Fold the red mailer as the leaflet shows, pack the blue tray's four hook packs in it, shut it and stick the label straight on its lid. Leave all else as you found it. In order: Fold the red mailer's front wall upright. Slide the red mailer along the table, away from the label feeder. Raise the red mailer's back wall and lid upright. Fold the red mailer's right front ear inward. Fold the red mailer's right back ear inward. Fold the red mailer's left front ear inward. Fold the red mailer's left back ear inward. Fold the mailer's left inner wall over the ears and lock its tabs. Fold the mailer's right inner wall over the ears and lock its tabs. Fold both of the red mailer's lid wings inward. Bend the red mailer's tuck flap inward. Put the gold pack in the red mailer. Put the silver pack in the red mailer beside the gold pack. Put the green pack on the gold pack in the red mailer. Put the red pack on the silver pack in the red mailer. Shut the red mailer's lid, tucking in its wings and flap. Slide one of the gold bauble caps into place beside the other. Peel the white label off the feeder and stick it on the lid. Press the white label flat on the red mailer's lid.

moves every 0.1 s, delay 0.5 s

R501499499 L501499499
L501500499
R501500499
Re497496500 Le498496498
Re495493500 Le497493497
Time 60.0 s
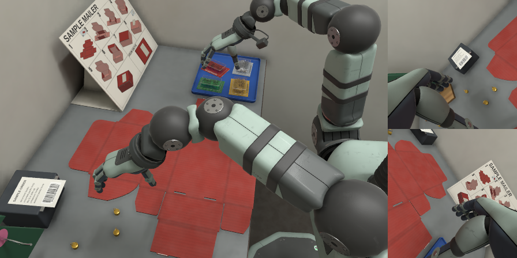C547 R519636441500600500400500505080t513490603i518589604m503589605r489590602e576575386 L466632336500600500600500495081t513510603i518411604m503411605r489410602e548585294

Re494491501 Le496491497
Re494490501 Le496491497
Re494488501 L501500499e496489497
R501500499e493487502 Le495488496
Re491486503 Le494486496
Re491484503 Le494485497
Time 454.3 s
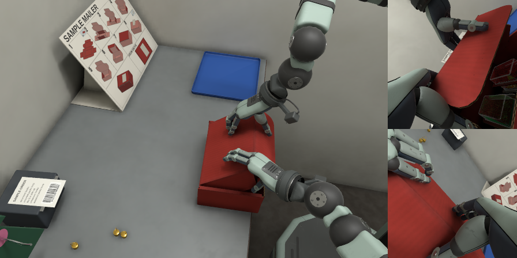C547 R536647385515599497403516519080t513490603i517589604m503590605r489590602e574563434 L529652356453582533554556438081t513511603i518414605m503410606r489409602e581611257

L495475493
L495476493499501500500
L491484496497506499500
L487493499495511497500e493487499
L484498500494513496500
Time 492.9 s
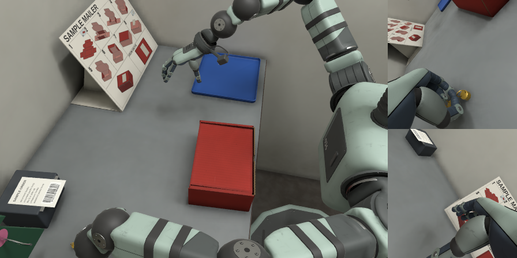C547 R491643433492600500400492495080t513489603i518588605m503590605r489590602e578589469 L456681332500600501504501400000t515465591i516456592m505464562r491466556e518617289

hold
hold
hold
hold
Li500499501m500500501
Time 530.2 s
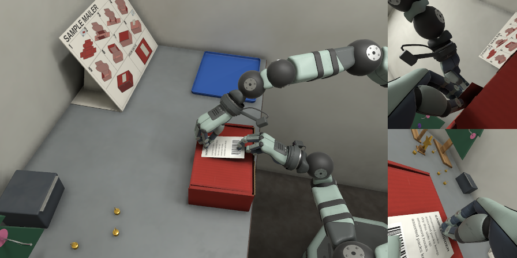C547 R508661386486599494409485462000t511537604i518542605m503542605r490542603e606610416 L532660383416550520548587487000t512465604i520455604m506455604r491464547e585664307

hold
hold
hold
hold
hold
Lt501490496m499503498
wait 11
Lt501495498i499502499m500502499
Lt499500500i500501500m500501500
Lt500501500i500499500m500499500
R501505501
Lt500500499i500498500m500498500
Lt500500499i500498500m500498500
Li500499500m500499500
hold
L503499500500501499500t501500500
R501505500 L506498499500504498500t500499500e500501491
L508498498499505498500t500499500m500499500
R502505500 L509499498499505498500t500499500
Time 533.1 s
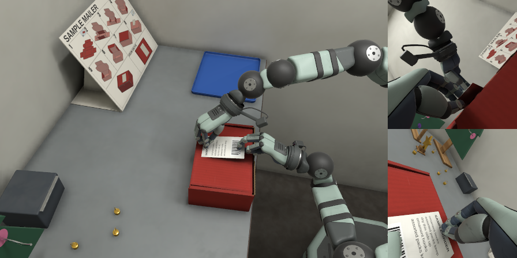C547 R508661386486599494409485462000t511537604i517542605m503542605r490542603e606610416 L532660383416550520548587487003t512468604i520453604m505453604r491464547e585664307

R502505500 L509498499500506498500i500499500
Rt502507498 L509499499500506498500
L508497497499506496500t500503500i500497501m500497501r500501503
Rt502507498 L507493492498508493500t500504500i500496501m500496501r500502505
Rt502506498i500497499 L505490488497510491500t500503500i500498501m500498501r500502506
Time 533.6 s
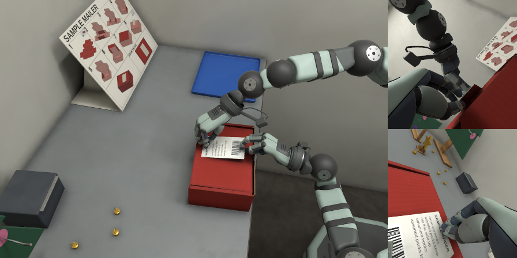C547 R508661386486599494409485462000t511537604i517542605m503542605r490542603e606610416 L535660382418552525550585483004t512469604i520453604m505452604r491464547e584664303

Rt502505499 L505490489498509492500t500505500i500495500m500496500r500501505
L505492490498508493500m500497500r500500504
L505492493498508493500m500497500
Rt502504499i500498499m501499500 L504495491497506494500
L502499493
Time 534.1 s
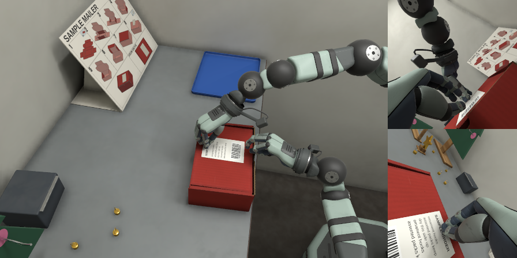C547 R509661386487599494409485462000t511537604i517542605m503542605r490542603e606610416 L539657380428561534555579473010t512472604i520449605m505449605r491466551e584661288

hold
Rt502503499m500498499
hold
hold
hold
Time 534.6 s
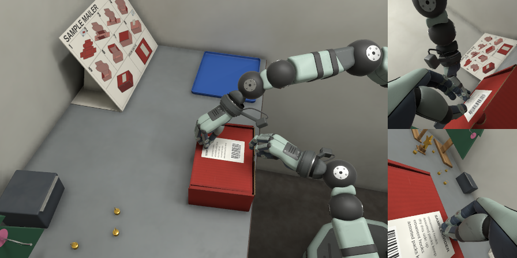C547 R509661386487599495409485462000t511537605i518542605m503543606r490542603e606610416 L541654375439569539559572465017t512475604i520446605m505446605r491466555e589667278

L500501501
L500501502
hold
hold
hold
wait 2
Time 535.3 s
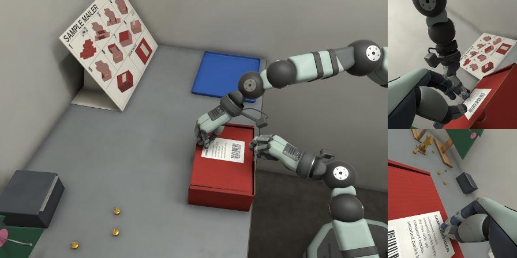C547 R508661386486599495409485462000t511536605i518541605m503542606r490542603e606610416 L540655376439569539559572464017t512475604i520446605m505446605r491466555e589667278

hold
Rt502504498
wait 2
Rt502509497i499496498m500497498
Rt502511497i499495498
Ri499494498m500497499
Rt503510497i500496498
Rt502505499i500498500m501498500
Rt502503499i500499500m501499499
Rt502501500i499500500
Rt502504499i499497499m500498499
Rt502506498
Ri500496498
Rt502505499i500496499
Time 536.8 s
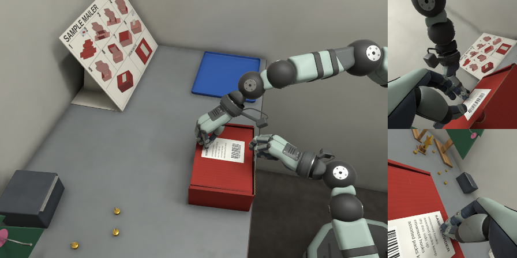C547 R509661386487599495409486462000t511537605i518542605m503542606r490542603e606610416 L540655376439569539559572464017t512475604i520446605m505446605r491466555e589667278

Rt502506498
Rt502508497i499495498m500497498
Rt502505498i499496499m500497499
Rt502506498i499496499
Rt502507498i499495498
Rt502505499i499495499
Rt502502499i500498499m500499499 L501497497499501499500t500504500i500496500m500496500
Rt502501499 L501493489498502497500t500505500m500495500
Rt502505499i500496499m501498499 L501490482497501495500t500502500i500499500m500498500e501501501
Rt502510496i499493497m501497498 L500489478496501494500t500503500i500498500m500497500e494489501
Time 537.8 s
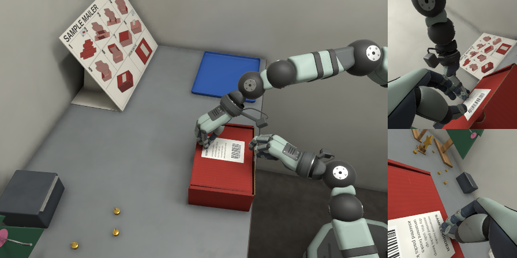C547 R509661386487599495409486462000t511537604i518543606m503542606r490542603e606610416 L540655376439569539559572464017t512475604i520446605m505446605r491466555e589667278

Rt503512496m501496498 L500487476495502494500t500505500i500495500m500495500e489475497
Rt502507497i499495498m500497498 L499487473494502493500t500503500i500496500m500497500e488464490
Rt502509497i499494498 L498488471494501492500t500506500i500494500m500495500e492456482
L498488470494501491500t500502500i500498500m500498500e497455477
Rt502510496m500496498 L498487471494501491500t500505500i500495500m500495500e501458476
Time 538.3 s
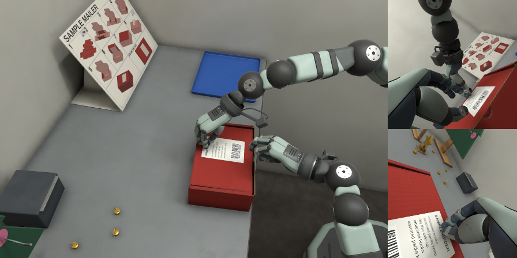C547 R509661386487599495409486462000t511537604i518543606m503542606r490542603e606610416 L541652370443573537562568461024t512479604i520443605m505442605r491466555e589666278

Rt502506498i499495498m500497499e498508498 L497488472494501492500t500502500i500498500m500498500e505463477
Rt502504499i500496499m500498500 L495490472495500492500t500505500i500495500m500495500e508468479
Rt502505498m501498499 L492491471495499492500t501502500i500498500m500498500e509472481
Re499505497 L491492472495499493500t501505500i500495500m500495500e510473483
Rt502502499i499498499 L491494473495498493500t500502500i500499500m500499500e510476486
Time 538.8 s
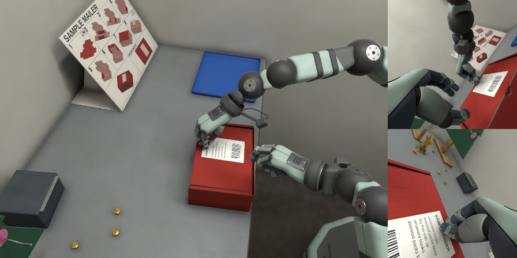C547 R509661386487599495409486462000t511538604i518542606m503542605r490542603e606610416 L540645355455583531569555453035t512484604i520437605m505437605r491466555e586644268

Rt502505499i499497499 L491492472495498493500t500505500i500496500m500496500e509477490
Rt502507498i499495498m500497499 L491490472495498493500t500502500i500499500m500499500e509477491
L491491472495498493500t500505500i500495500m500495500e509478494
Rt502505499i499496499 L492492477496499494500t500507500i500493500m500493500
Rt502506498 L496495488t500510500i500490500m500490500
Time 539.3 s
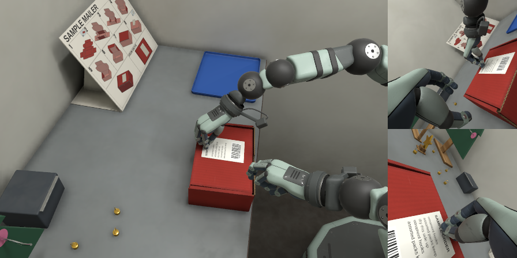C547 R508661386486599495409485462000t511538604i518542605m503543605r490542603e605611416 L536641339467592522576540449045t513489604i520431605m505431605r491466555e591629258

L499499498499500499500t500511500i500490500m500489500e501495500
Rt502502499i500498499m500498499 L501500501t500512499i500490500m500489500
Lt500510499m500490500
Li500495499
Rt502505499i500497499
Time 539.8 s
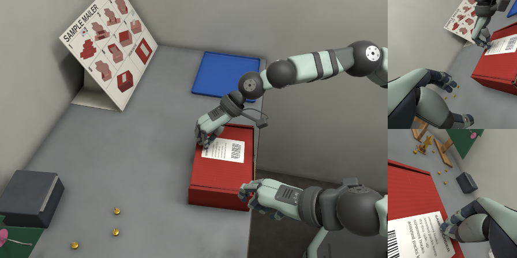C547 R509661386487599495409485462000t511538604i518543606m503543606r490542603e605611416 L532637325478596514582526449058t512496604i520425605m506425605r491466555e595620255

Rt502506498
Rt502505499 Li500498499
R502499501t502501500i499500500
R502493501i499499500
R503492509t502502499
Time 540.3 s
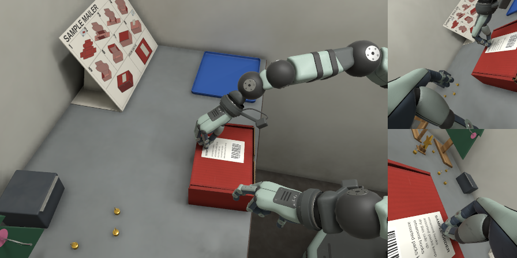C547 R508661386487599495409485462000t511537604i518541605m503542606r490542603e605611416 L531637324478597514582526448081t512511603i520413605m506410605r491466555e595619254

R504494521t502504499i500497499
R504500520t502506498
R504506509t502507498i500495499m501498499
R503508500t502505499i499497499
R502505499t502503499
R502503500t502503499i499498499
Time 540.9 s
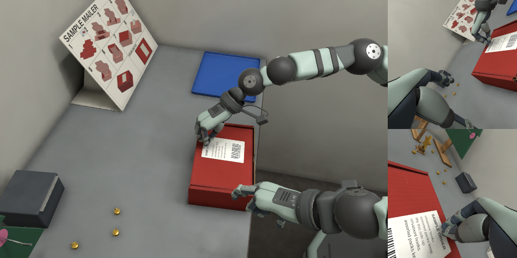C547 R509659390487599495409486462000t511537604i518542606m503542606r490542603e607609418 L531637324478597514582526448081t512511603i520415605m506410605r491466555e595619254

Rt502504499m500498499
Rt502504499i500497499
hold
Rt502504499
hold
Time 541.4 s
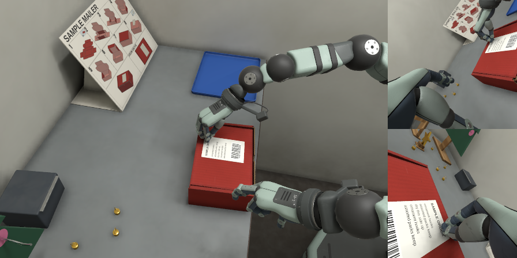C547 R510661392486599495409485462000t511537604i518542605m504543606r490542603e607610421 L532637324478597514582526448081t512511603i520415605m506410605r491466555e595619254

hold
Rt502503499
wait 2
R501497500t502504499
R501492498
R500491489t502504499
R500494481
R500498476
R499501478
R500505488
R501507497 L501499501
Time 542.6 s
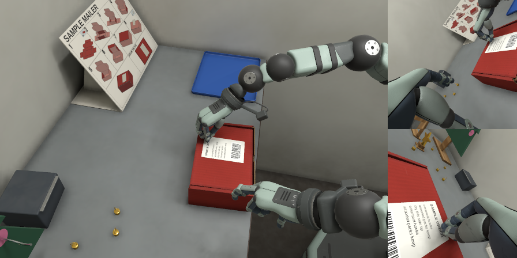C547 R509660391487599495409486462000t511537605i518542605m504543606r490542603e607609418 L531637325478597514582526448081t512511603i520415605m506410605r491466555e595619254

R502506501
R502504501
R502503500
hold
hold
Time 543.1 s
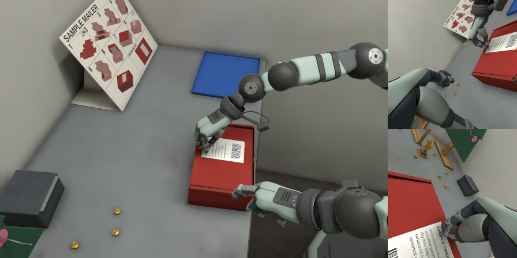C547 R508660381487599495409486462000t511537605i518542605m504543606r490542603e605610412 L531637324478597514582526448081t512511603i520415605m506410605r491466555e595619254

hold
hold
hold
hold
hold
R501497500
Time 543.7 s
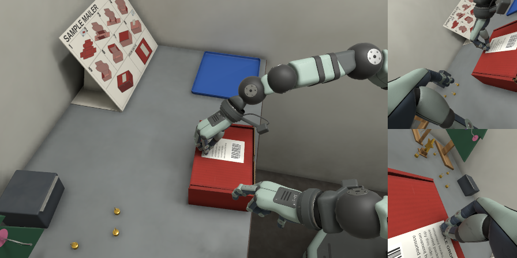C547 R508661381487599495409486462000t511537605i518542605m504543606r490542603e605611413 L531637324478597514582526448081t512511603i520415605m506410605r491466555e595619254

R503492501
R512492504
R523495508
R528498511e512489533
R526500511
R516504506
R506507502
R501508499
R501505499
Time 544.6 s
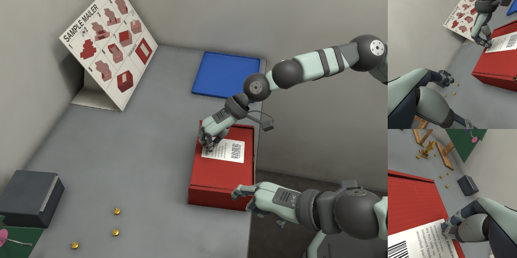C547 R514659383487599495409486462000t511537605i518542605m504543606r490542603e609605423 L531637324478597514582526448081t512511603i520415605m506410605r491466555e595619254

R502503500
hold
hold
hold
hold
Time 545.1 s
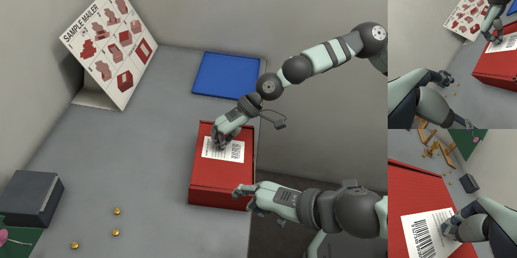C547 R519662385487599495409486462000t511537605i518542605m504543606r490542603e611605427 L531637324478597514582526448081t512511603i520415605m506410605r491466555e595619254

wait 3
R501496500
R503491498
R511491493
R520496488
R524499487
R522502488
R513505493
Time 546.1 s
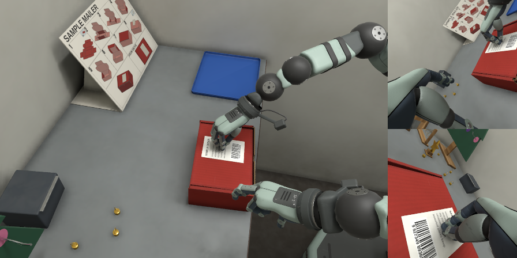C547 R520661385487599495409486462000t511537605i518542605m504543606r490542603e611604427 L531637325478597514582526448081t512511603i520415605m506410605r491466555e595619254

R505507498e497506502
R502507500
R501505500
hold
hold
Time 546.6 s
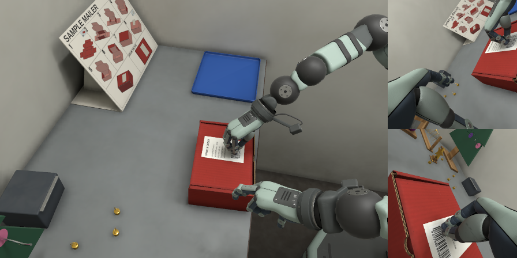C547 R529660379487599495409486462000t511537605i518542605m504543606r490542603e614600430 L531637324478597514582526448081t512511603i520415605m506410605r491466555e595619254

hold
hold
hold
hold
hold
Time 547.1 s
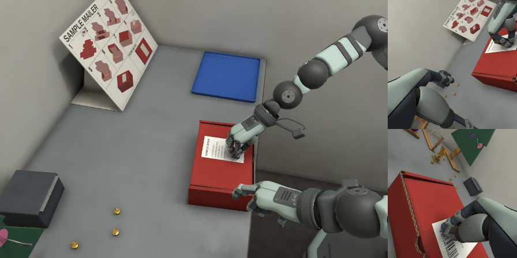C547 R529662378487599495409485462000t511537605i518542605m504543606r490542603e614602430 L531637324478597514582526448081t512511603i520415605m506410605r491466555e595619254

hold
R501497501
R502492502
R503492511
R504495520
R504498526
R503500525
R502504516
R502507506
R501507501
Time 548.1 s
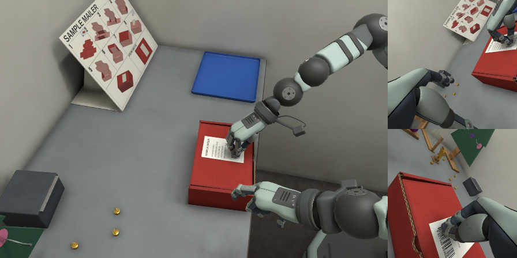C547 R530660381487599495409486462000t511537605i518542605m504543606r490542603e616600433 L531637324478597514582526448081t512511603i520415605m506410605r491466555e595619254

R501505500
R501503501
hold
hold
hold
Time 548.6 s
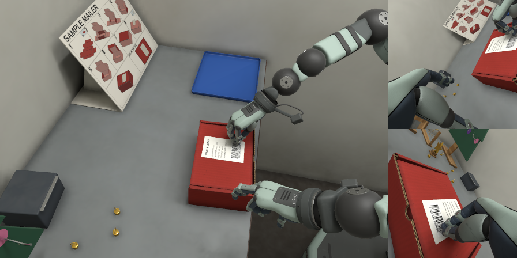C547 R531662390487599495409486462000t511537605i518542605m504543606r490542603e618601438 L531637325478597514582526448081t512511603i520415605m506410605r491466555e595618254

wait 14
R499503500
R497503499
R495503499
R495502499
R495503500
R496503499
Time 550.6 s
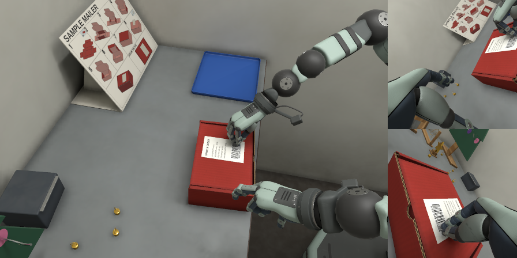C547 R531662390487599494409486462000t511537605i518542605m504543606r490542603e618602438 L531637325478597514582526448081t512511603i520415605m506410605r491466555e595619254

hold
hold
hold
hold
hold
